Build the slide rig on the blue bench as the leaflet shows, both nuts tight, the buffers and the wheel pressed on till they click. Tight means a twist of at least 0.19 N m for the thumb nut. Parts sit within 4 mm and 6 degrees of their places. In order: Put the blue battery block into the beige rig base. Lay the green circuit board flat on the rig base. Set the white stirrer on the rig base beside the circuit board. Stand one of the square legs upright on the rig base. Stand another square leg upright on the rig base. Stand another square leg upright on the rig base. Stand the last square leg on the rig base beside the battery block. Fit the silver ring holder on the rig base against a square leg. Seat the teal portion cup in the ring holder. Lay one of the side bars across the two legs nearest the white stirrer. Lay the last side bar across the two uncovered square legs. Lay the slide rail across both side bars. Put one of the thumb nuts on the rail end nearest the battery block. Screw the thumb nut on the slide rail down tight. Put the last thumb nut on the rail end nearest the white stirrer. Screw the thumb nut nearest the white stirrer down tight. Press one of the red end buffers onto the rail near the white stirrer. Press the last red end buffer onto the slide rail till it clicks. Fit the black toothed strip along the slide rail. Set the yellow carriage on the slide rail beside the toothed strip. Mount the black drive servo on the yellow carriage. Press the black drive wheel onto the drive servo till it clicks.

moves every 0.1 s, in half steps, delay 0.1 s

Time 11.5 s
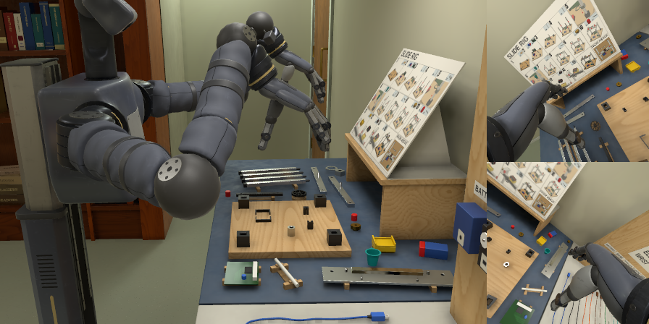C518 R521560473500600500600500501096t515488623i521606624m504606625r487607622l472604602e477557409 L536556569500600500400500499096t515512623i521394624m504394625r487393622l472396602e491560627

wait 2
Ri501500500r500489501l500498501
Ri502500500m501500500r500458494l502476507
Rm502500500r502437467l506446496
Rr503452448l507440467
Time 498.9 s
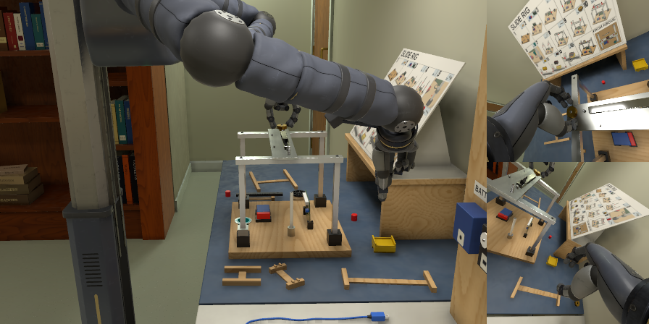C518 R564580464504599513530486594044t515518624i524576625m506576625r490540566l479539560e490509406 L523569555500600499412500452032t515477625i524430625m506430625r490460566l479461560e513512622

L500500500501454501500e528488457
L500502500501476501500e525476474
L501504501e515482487
L501506501e508486494
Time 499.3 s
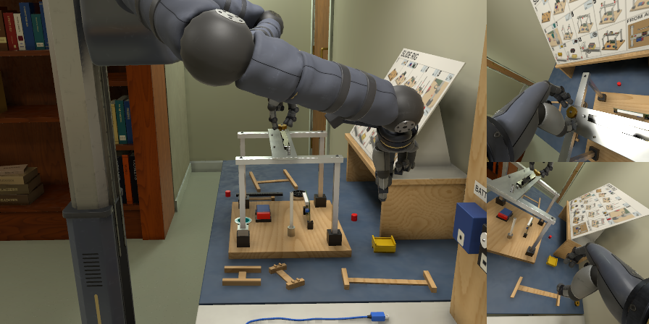C518 R564580463504599513530486594044t515518624i524576625m506576625r490540566l479539560e490509406 L523569555500600500425500434032t515477625i524430625m506430625r490460566l479461560e518509616

Le507488496
L500502500
hold
hold
Lt500495500i500504500m500504500
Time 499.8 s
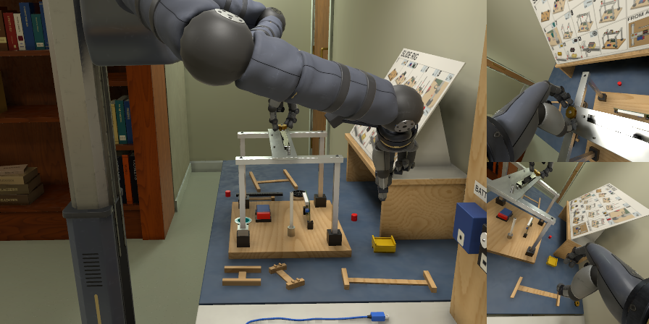C518 R564580464504599513530486594044t515518624i524576625m506576625r490540566l479539560e490509406 L523570555500600500424500435032t515477625i524430625m506430625r490460566l479461560e519507615

Lt500494500
L499500501t500495500i500505500m500505500
Lt500495500i500505500m500505500
Lt500500499i500505500m500505500
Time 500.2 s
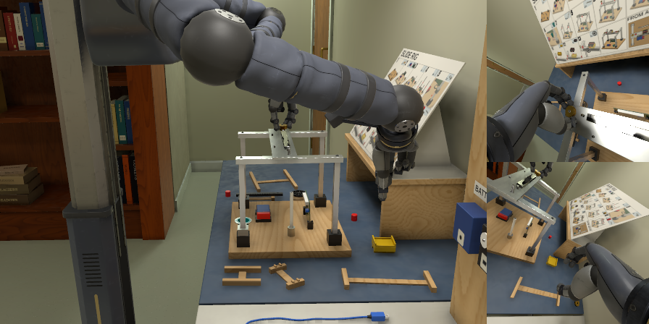C518 R564580464504599513530486594044t515518624i524576625m506576625r490540566l479539560e490509406 L523570555500600500424500435021t515471625i524436625m506435625r490460566l479461560e519507615

Li500503500m501500500
Lt501491498i499502499m500502499r500500499l500500499
Lt502483496i499504498m500504498r500500497l500500498
Lt502481495i499506498m499507497l501500497
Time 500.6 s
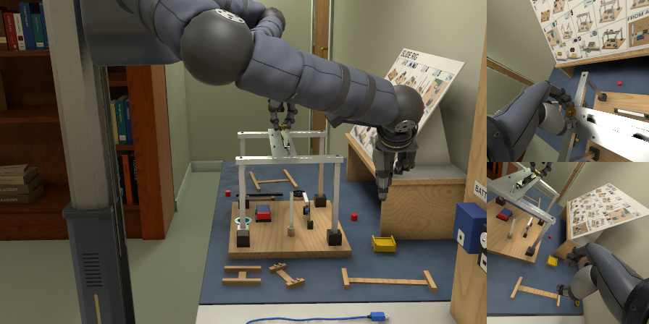C518 R564580464504599513530486594044t515518624i524576625m506576625r490540566l479539560e490509406 L523570555500600500424500435018t515470624i524437625m507436625r490460565l479461559e519507616

Lt501487496i499506498m499506497r500500497
Lr500500497l501500497
Lt500488497r500500497
Lm500506498r500500497l500500498
Lr500500497l500500498
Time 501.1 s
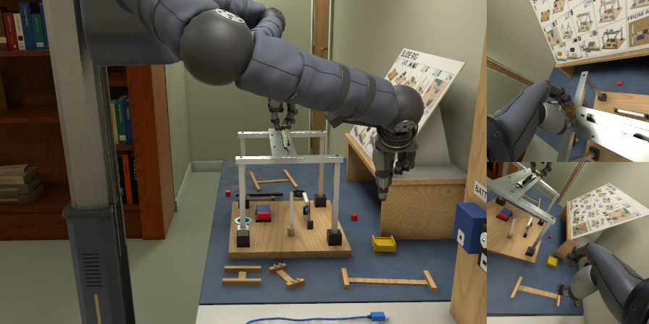C518 R564580464504599513530486594044t515518624i524576625m506576625r490540566l479539560e490509406 L523570555500600500424500435018t515470624i524437625m506437625r490460561l480461555e519508615

L499500499500506500500
L499498499500514500500r500499498l500499498
L499498501500520500500
L499498499499524499500e503478511
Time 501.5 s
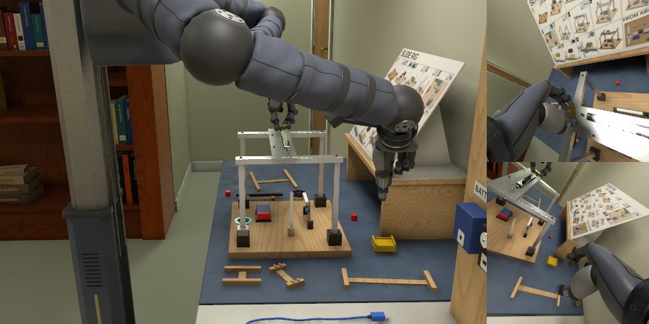C518 R564580463504599513530486594044t515518624i524576625m506576625r490540566l479539560e490509406 L523570555500600500420500440018t515470624i524437625m506437625r490459558l479460552e519506617

L499500499499526499500r500499499l500499499
L500500500500526500500
L500500500500526500500
L500500500500524500500r499499499l500499499
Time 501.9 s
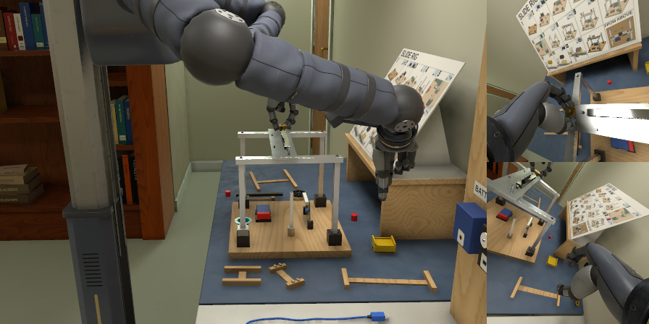C518 R564580464504599513530486594044t515518624i524576625m506576625r490540566l479539560e490509406 L523570555500600500410500457018t515469624i524437625m506437625r490458557l479459551e519502620

L499500501500520500500
L499500499500514500500
hold
L500500500
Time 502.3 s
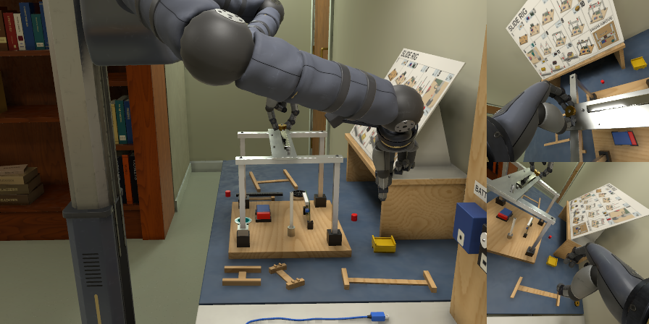C518 R564580464504599513530486594044t515518624i524576625m506576625r490540566l479539560e490509406 L523570555500600500405500469018t515469624i524437625m506436625r490458556l478458551e518500622

hold
hold
L500500500500508500500t499488497r500499500
L500500500500516500500
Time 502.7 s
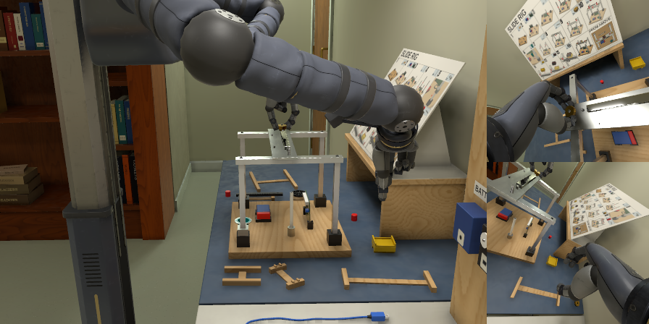C518 R564580464504599513530486594044t515518624i524576625m506576625r490540566l479539560e490509406 L523570555500600500404500471018t515470624i524437625m506436625r490458556l478458550e518500622

L499500501500522500500e497478514
L499500501500526500500e497474517
L500500500500528500500
L500498500500530500500
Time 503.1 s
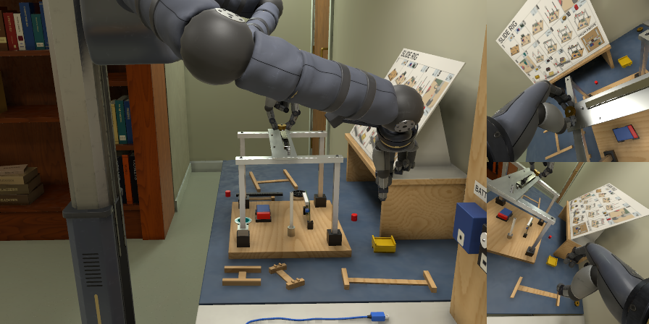C518 R564580464504599513530486594044t515518624i524576625m506576625r490540566l479539560e490509406 L523570555500600500401500489018t514470624i524437625m506436625r490457556l478458550e517495626

L500498500500530500500
L501500501500528500500
L500500500499528499500e490476524
L499500501499528499500
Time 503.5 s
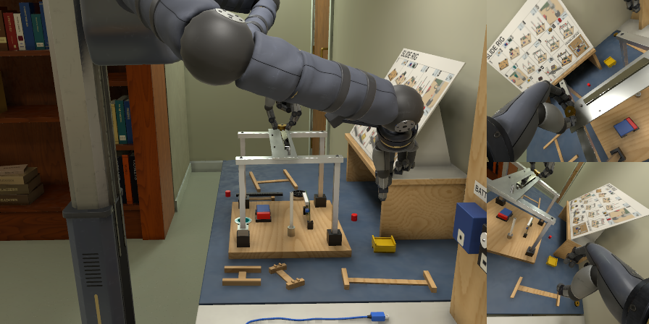C518 R564580464504599513530486594044t515518624i524576625m506576625r490540566l479539560e490509406 L523570555500600500401500511018t514470624i524437625m506436625r490457556l478458550e515491630

L500500500499522501500
L500500500499514501500e488498519
L500500500500506500500e492506511
hold
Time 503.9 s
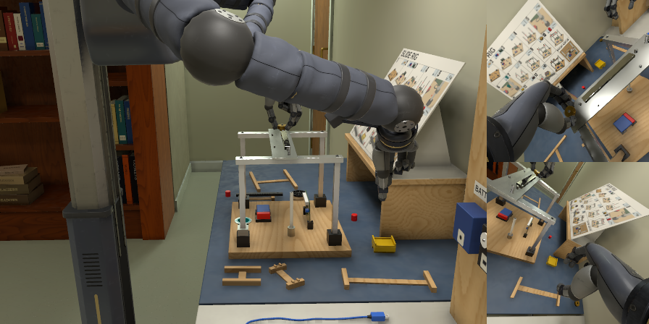C518 R564580464504599513530486594044t515518624i524576625m506576625r490540566l479539560e490509406 L523570555500600500403500523018t514470624i524437625m506436625r490457556l478458550e513489634

hold
hold
L500500500500508500500
L500500500500516500500e485502519
L500500500500522500500e478506526
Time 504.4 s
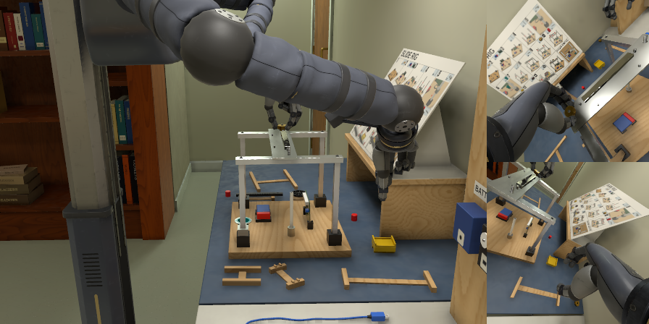C518 R564580463504599513530486594044t515518624i524576625m506576625r490540566l479539560e490509406 L523570555500600500404500527018t514470624i524437625m506436625r490457556l478458550e512489636

L499500501500526500500
L499500501500528500500
L500500500500530500500e481490526
L500500500500530500500e476498527
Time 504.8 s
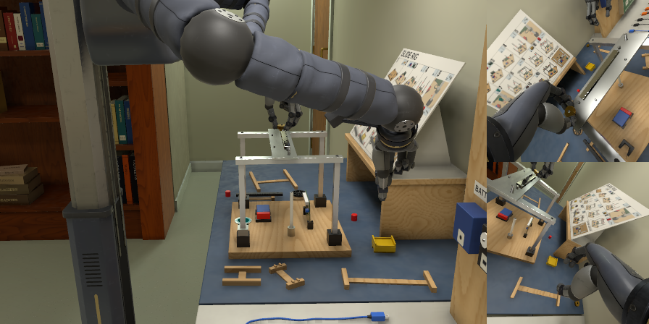C518 R564580464504599513530486594044t515518624i524576625m506576625r490540566l479539560e490509406 L523570555500600500409500542018t514469624i524437625m506436625r490457556l478458550e509488639

L501500501499528499500
L500500500499528499500e483492517
L500500500499528501500e485492516
L500500500499522501500e489494511
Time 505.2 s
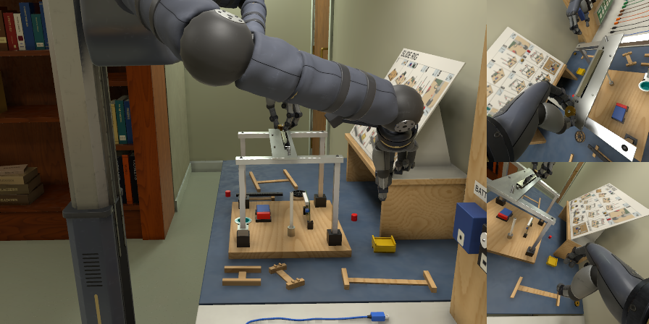C518 R564580464504599513530486594044t515518624i524576625m506576625r490540566l479539560e490509406 L523570555500600500423500563018t514470624i524437625m506436625r490457556l478458550e504486644

L500500500500514500500
hold
L500500500500502500500
hold
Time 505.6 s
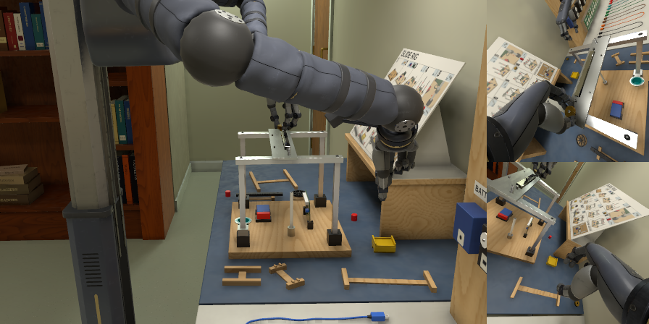C518 R564580464504599513530486594044t515518624i524576625m506576625r490540566l479539560e490509406 L523570555500600500429500570018t514470624i524437625m506436625r490457556l478458550e503486645

hold
Lt500494498i500503499m500503499
Lt500501500i500501500m500501500
Lt500501500i500498500m500498500
Lt500502500i500497500m500497500
Lt500503500i500496500m500496500
Lt500505500i500496500m500495500r500501502l500501501
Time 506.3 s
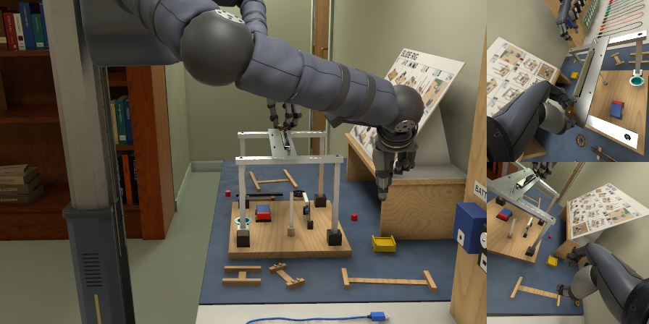C518 R564580464504599513530486594044t515518624i524576625m506576625r490540566l479539560e490509406 L523570555500600500429500570023t514472625i524435625m506434625r490457556l478458550e503486645

Lt501504500i500497500m500497500r500500504l501502505
Li500498500r500501504l500501504
Ll501502504
Li500499500r500503504l500501504
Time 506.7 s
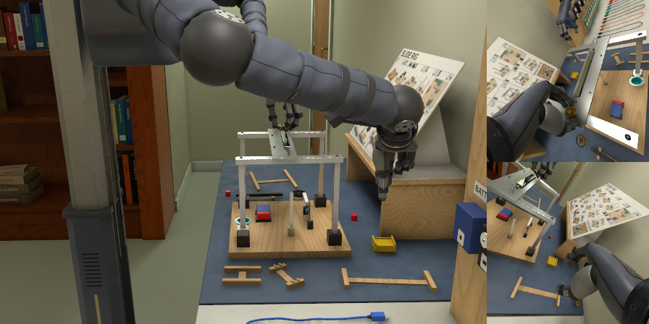C518 R564580464504599513530486594044t515518624i524576625m506576625r490540566l479539560e490509406 L523570555500600500429500570031t515476625i524431625m506430625r490458560l478460555e503486645

L500498500r500502504l500501504
L500496500
L500494500500492500500r500500502
L499496501500476500500
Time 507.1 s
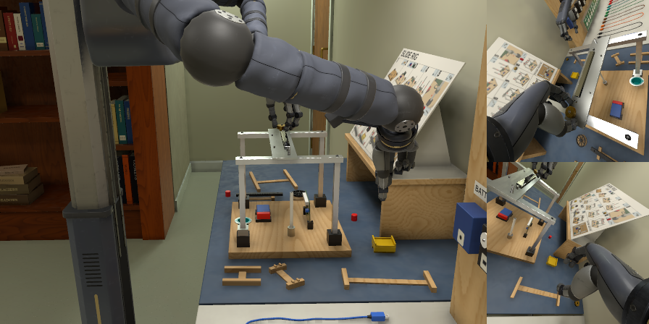C518 R564580464504599513530486594044t515518624i524576625m506576625r490540566l479539560e490509406 L523569555500600500428500570031t515477625i524430625m506430625r490460564l478461559e503486645

L499500501500456500500l501500501
L499502499500436500500e518550473
L499502499500424500500e529556456
L500500497500420500500r500500501e533558446
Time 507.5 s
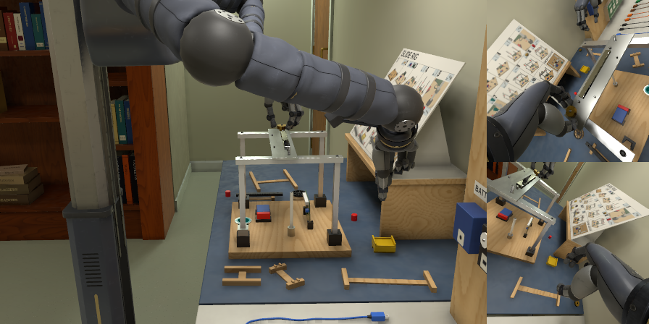C518 R564580464504599513530486594044t515518624i524576625m506576625r490540566l479539560e490509406 L523569555500600500408500538031t515477625i524430625m506430625r490460565l479461560e506496640

L500500497501420499500e533560437
L500500500503422500500e532560433
L500500500503422500500e523560433
L500500500500420500500e516560435
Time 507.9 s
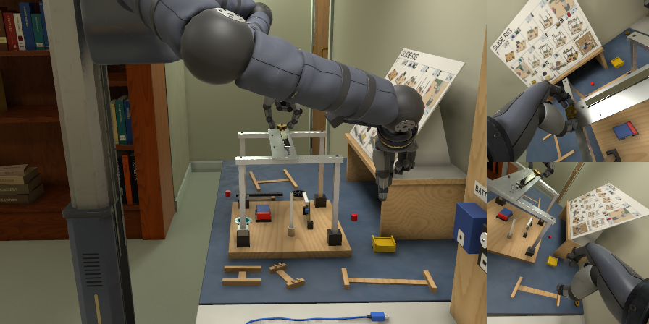C518 R564580464504599513530486594044t515518624i524576625m506576625r490540566l479539560e490509406 L523569555500600500402500479031t515477625i524430625m506430625r490460566l479461560e512508627

L500500500500430500500e515540442
L500502500503446500500e526506450
L501500499503466500500e529478461
Le521474478
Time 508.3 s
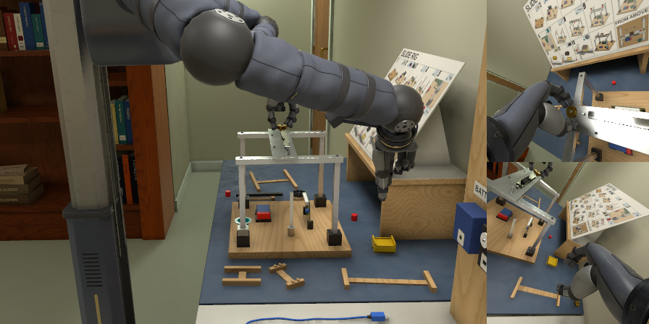C518 R564580464504599513530486594044t515518624i524576625m506576625r490540566l479539560e490509406 L523569555500600500422500437031t515477625i524430625m506430625r490460566l479461560e517511617

L500502500
L500504500500500500500
L500504500
hold
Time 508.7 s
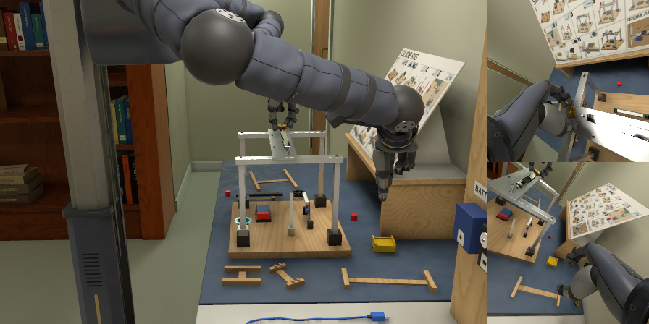C518 R564580464504599513530486594044t515518624i524576625m506576625r490540566l479539560e490509406 L523570555500600500424500435031t515477625i524430625m506430625r490460566l479461560e518510616

hold
Lt500495500i500503500m500504500
Lt500494500i500504500m500505500
Li500504500m500505500
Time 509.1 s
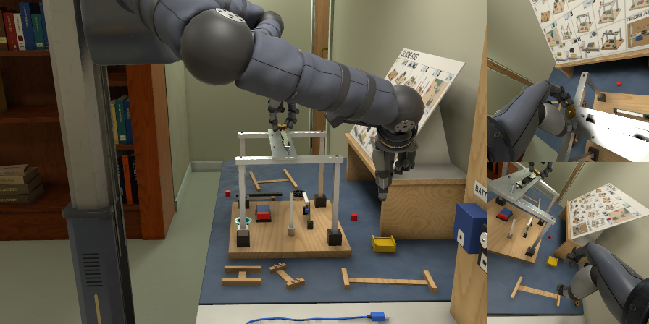C518 R564580463504599513530486594044t515518624i524576625m506576625r490540566l479539560e490509406 L523570555500600500424500435027t515474625i524432625m506432625r490460566l479461560e518510616

Lt500495500i500504500m500505500
Lt500495500i500504500m500505500
Lt500501500i500504500m501500500
Lt500501499i500504500
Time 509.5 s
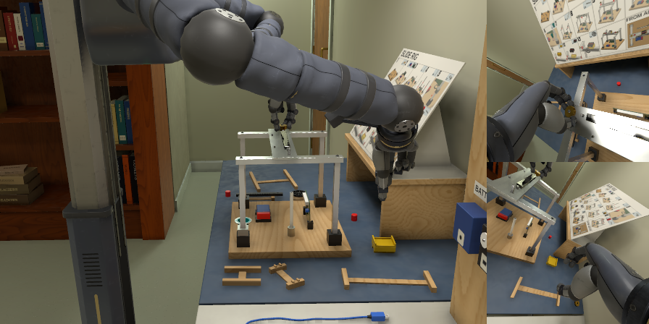C518 R564580464504599513530486594044t515518624i524576625m506576625r490540566l479539560e490509406 L523570555500600500424500435020t515472625i524437625m506436626r490460566l479461560e518510616

Lt500492498i499501500m500503499r500500499
Lt501484496i499502499m499507498r500500497l500500498
Lt501486497i499503499l501500497
Lt501487496i499505498m500508497r500500497
Lt501487496i499506498r500500497l501500497
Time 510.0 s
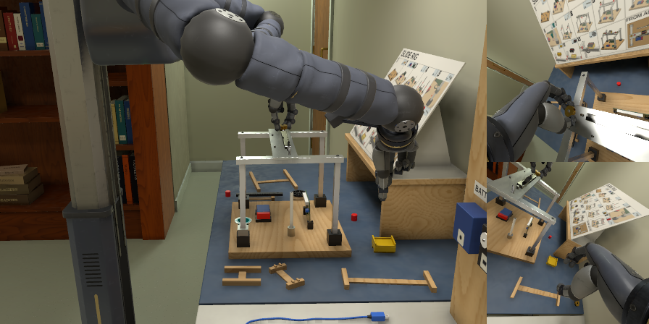C518 R564580464504599513530486594044t515518624i524576625m506576625r490540566l479539560e490509406 L523570555500600500424500435017t515469624i524437625m506436626r490460563l479461557e518510616

Lt501486496r500500497
L500500500500506500500r500500497l500500497
L499498501500514500500r500499497
L499498501500520500500e504480513
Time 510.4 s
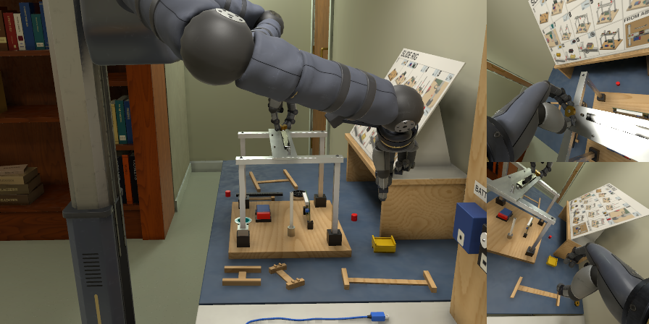C518 R564580463504599513530486594044t515518624i524576625m506576625r490540566l479539560e490509406 L523570555500600500421500439017t515469624i524437625m506437626r490460559l479461554e518509616

L499500501500524500500r500499498l500499498e504476513
L500500500500526500500
L500498500499526501500
L500500500499526501500i499506498r500499499l500499499
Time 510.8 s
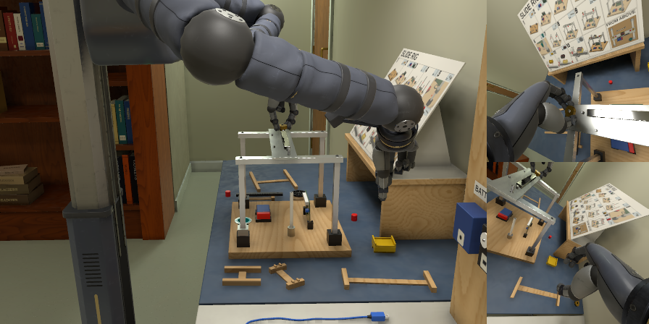C518 R564580463504599513530486594044t515518624i524576625m506576625r490540566l479539560e490509406 L523570555500600500411500455017t516469624i524437625m506437626r490459558l479460552e518504620

L499500501500524500500
L500498500500518500500
L499500499500512500500t499486496r499499499l500499499
hold
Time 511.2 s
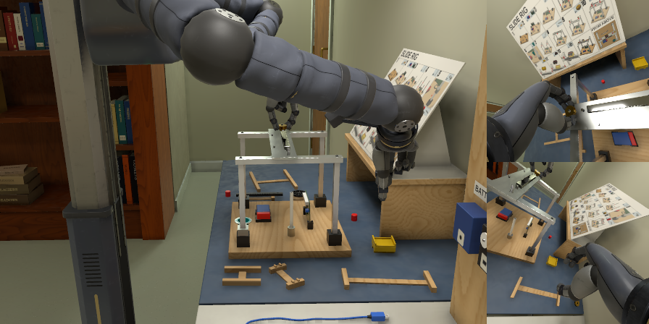C518 R564580464504599513530486594044t515518624i524576625m506576625r490540566l479539560e490509406 L523570555500600500405500468017t516469624i524437625m506437626r490458557l478459551e517502622

L500498500500502500500
Li499507498m499508497r500499499
Lt498484495m499509496
Lt499482494i499508498m500510496r500499500
Lt499482494
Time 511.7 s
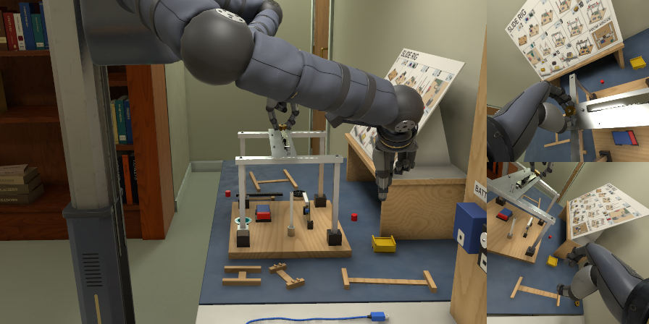C518 R564580464504599513530486594044t515518624i524576625m506576625r490540566l479539560e490509406 L523570555500600500405500468016t516469624i524437625m506437625r490457556l478459551e517502623

Li499509497
hold
hold
L500498500500508500500
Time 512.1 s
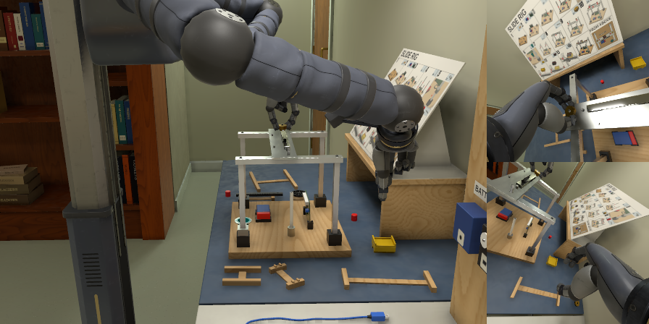C518 R564580464504599513530486594044t515518624i524576625m506576625r490540566l479539560e490509406 L523570555500600500405500468016t516469624i524438625m506437625r490457556l478459551e517502623

L499498501500516500500
L500498503500522500500e497478517
L499498501500528500500e497474520
L499498501500530500500e493476521
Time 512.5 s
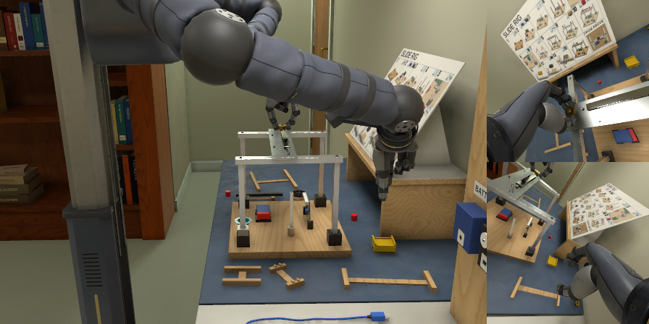C518 R564580464504599513530486594044t515518624i524576625m506576625r490540566l479539560e490509406 L523570555500600500402500481016t516469624i524438625m506437625r490457556l478459551e517498626

L500498500499528499500e490478524
L500498500499528499500
L497498500500530500500
L497498500500530500500
